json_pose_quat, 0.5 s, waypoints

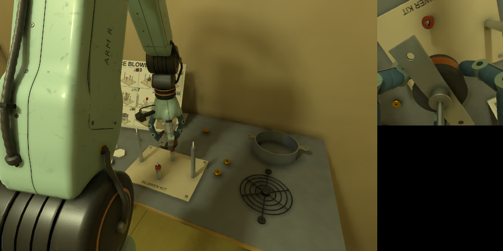R 376 92 127, 0 0 -100, 80 60 0, 52, tips 0 -34 146, 29 17 146, -29 17 146. Base. Camera -113 -190 526, 78 34 -53, 39 -92 0
{"arm": {"position": [0.376, 0.092, 0.127], "rotation": [0.000, -0.446, -0.895, 0.001], "gripper": 0.052, "thumb": [0.000, -0.034, 0.146], "index": [0.029, 0.017, 0.146], "middle": [-0.029, 0.017, 0.146]}, "base": [0.000, 0.000, 0.000]}

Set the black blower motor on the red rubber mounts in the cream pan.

{"arm": {"position": [0.361, 0.100, 0.070], "rotation": [0.003, -0.500, -0.866, -0.001], "gripper": 0.037, "thumb": [0.000, -0.021, 0.141], "index": [0.012, 0.007, 0.139], "middle": [-0.012, 0.007, 0.139]}}
